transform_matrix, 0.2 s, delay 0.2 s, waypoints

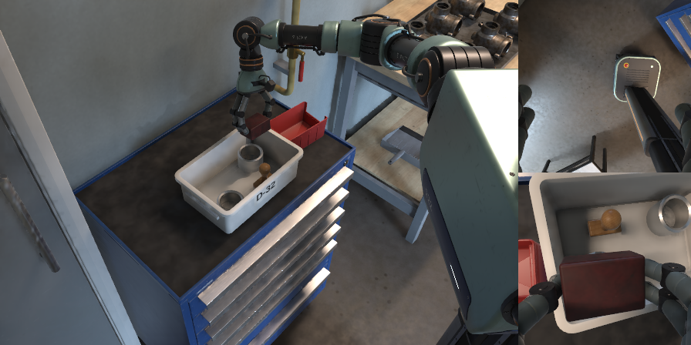R 393 -553 153, -4 37 -93, 76 61 21, 65, tips 0 -42 145, 12 40 146, -12 39 146. L 314 323 410, 0 0 -100, 0 -100 0, 126, tips 0 75 145, 12 -74 147, -12 -74 147. Camera 412 385 1009, -2 -67 -75, -100 3 1
right matrix: -0.646 0.763 -0.040 0.393 0.699 0.611 0.372 -0.553 0.309 0.212 -0.927 0.153; gripper: 0.065; thumb: 0.000 -0.042 0.145; index: 0.012 0.040 0.146; middle: -0.012 0.039 0.146
left matrix: 1.000 0.000 -0.003 0.314 0.000 -1.000 0.001 0.323 -0.003 -0.001 -1.000 0.410; gripper: 0.126; thumb: 0.000 0.075 0.145; index: 0.012 -0.074 0.147; middle: -0.012 -0.074 0.147

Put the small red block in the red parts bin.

right matrix: -0.588 0.803 -0.092 0.321 0.698 0.562 0.444 -0.620 0.409 0.197 -0.891 0.147; gripper: 0.050; thumb: 0.000 -0.008 0.136; index: 0.012 0.010 0.139; middle: -0.012 0.010 0.139
left matrix: 1.000 -0.001 -0.002 0.314 -0.001 -1.000 0.000 0.325 -0.002 0.000 -1.000 0.410
